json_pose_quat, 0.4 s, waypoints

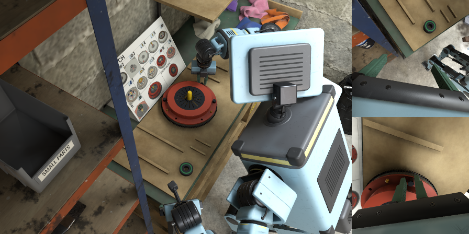R 540 -199 72, 0 0 -100, -86 -51 0, 21. L 289 398 154, 33 -35 -88, -72 -70 0, 110. Base. Camera 89 724 1237, 31 -48 -82, -84 -55 0
{"right": {"position": [0.540, -0.199, 0.072], "rotation": [0.000, -0.869, 0.495, 0.000], "gripper": 0.021}, "left": {"position": [0.289, 0.398, 0.154], "rotation": [0.098, 0.892, -0.378, 0.227], "gripper": 0.110}, "base": [0.000, 0.000, 0.000]}

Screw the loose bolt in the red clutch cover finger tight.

{"right": {"gripper": 0.000}}
